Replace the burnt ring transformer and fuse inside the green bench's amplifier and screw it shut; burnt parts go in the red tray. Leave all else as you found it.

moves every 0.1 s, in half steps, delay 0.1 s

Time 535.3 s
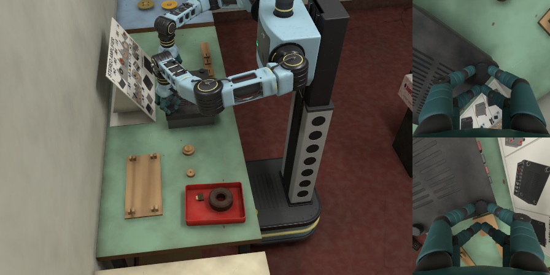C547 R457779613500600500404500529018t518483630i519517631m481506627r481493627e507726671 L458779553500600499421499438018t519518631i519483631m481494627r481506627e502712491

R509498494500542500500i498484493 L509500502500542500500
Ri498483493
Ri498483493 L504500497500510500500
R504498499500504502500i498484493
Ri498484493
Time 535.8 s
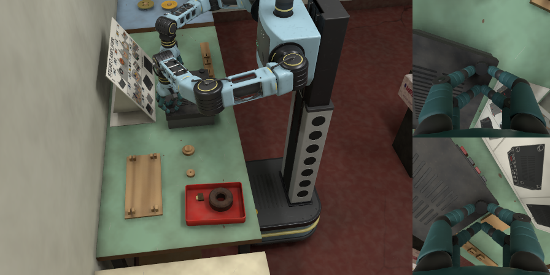C547 R458779612500600500415500553018t518483631i519517631m481506627r481493627e507727671 L459779555500600498408499460018t519517631i519483631m481494627r481506627e502712491

Ri498484493
Ri498483494 Lt500489496i501515494m500505498
Rt501508498i498487496m500497499r500503499 Lt500492497i501511496m500504498r500496498
R502498498t500503500i499496499m500499500r500501500 Lt500497500i500504499m500501500r500499500
Rt500499500i500501500m500501500r500499500 Lt500501500i500499500m500499500r500501500
Rt500497500i500503500m500503500r500497500 Lt500503500i500497500m500497500r500503500
Rt500495499i500505499m500505500r500495500 Lt500505500i500495500m500495500r500505500
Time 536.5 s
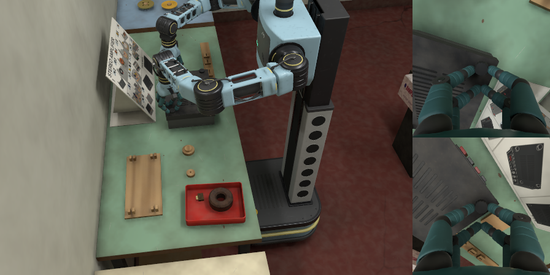C547 R458778612500600500415500553020t518482631i519518631m481507628r481493628e507727672 L459779554500600499408499461020t519518631i519482631m481493627r481507628e502713491

Rt500483500i500516500m500521503r500480503 Lt500517500i500484500m500480503r500521503
Rt500487500i500513500m500522503r500479503 Lt500514500i500486500m500479503r500522503
Rr500481502 Lt500509500i500490500m500481503r500519503
Rm500511501r500489501 Lm500489501r500511501
Ri500501500r500494501 Lm500494501
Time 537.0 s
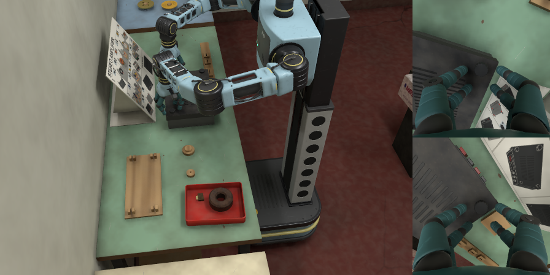C547 R458779612500600500415500553047t518468631i519531631m481525630r481476630e507727672 L459779554500600499408499461048t519533631i519469631m481476630r481525630e502713491

Lr500503500
hold
R504490501r500499500 L505490497m500499500
R515448513 L518446490500504500500
R532406528500502500500m500501500 L538402478502510500500
R565392558 L578392453502520500500
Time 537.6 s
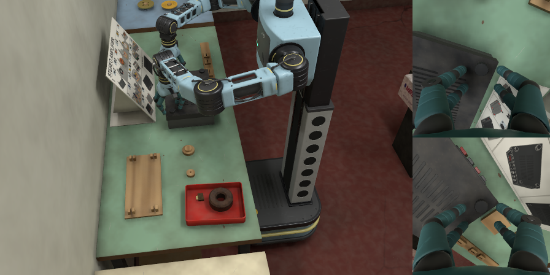C547 R458777612500600500415500553050t518467631i519533631m481532631r481467631e507726672 L460777554500600499408499461050t519533631i519467631m481468631r481532631e502712491

R595408585500504498500 L617408431500530500500
R608432598502504498500 L635432421500534500500
R603452593502506498500 L628450425498534498500e558472403
R572470565 L589468447500524498500e544478434
R542484534 L551484469
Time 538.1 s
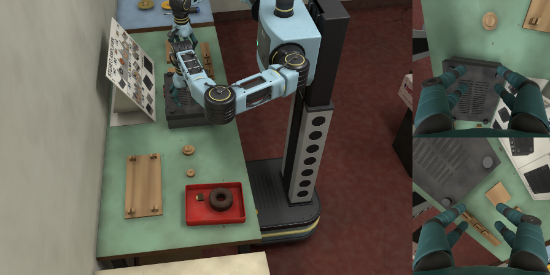C547 R473760627499600500417499555050t518467631i519533631m481533631r481467631e523716687 L479760543498600500402498478050t519533631i519467631m481467631r481532631e511705472

R517494513
hold
hold
hold
hold
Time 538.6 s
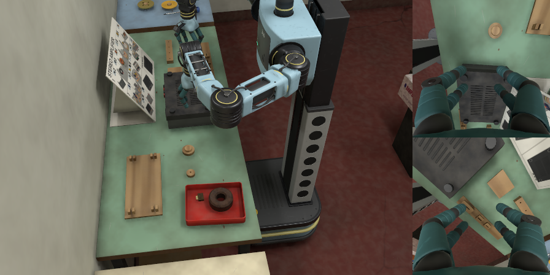C547 R478758632500600500417500556050t518467631i519533631m481533631r481467631e529712690 L485758539499600500401499484050t519533631i519467631m481467631r481532631e514703467

hold
hold
hold
hold
hold
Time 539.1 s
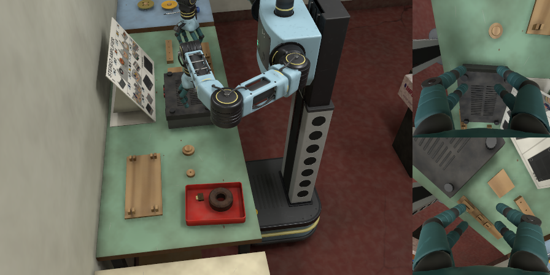C547 R478758632500600500417500556050t518467631i519533631m481533631r481467631e528712690 L485758539499600500401499484050t519533631i519467631m481467631r481532631e514703468

hold
hold
hold
hold
hold
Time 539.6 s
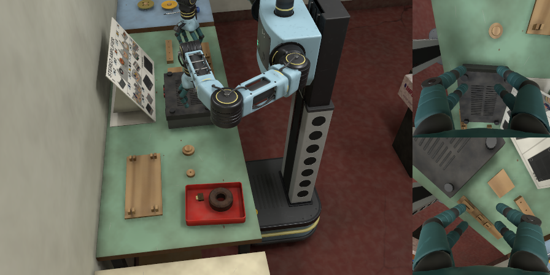C547 R478758632500600500417500556050t518467631i519533631m481533631r481467631e529712690 L485758539499600500401499484050t519533631i519467631m481467631r481532631e514703468

hold
hold
hold
hold
hold
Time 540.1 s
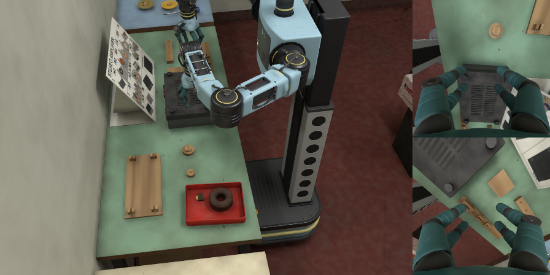C547 R478758632500600500417500556050t518467631i519533631m481533631r481467631e529712690 L485758539499600500401499484050t519533631i519467631m481467631r481532631e514703468

done
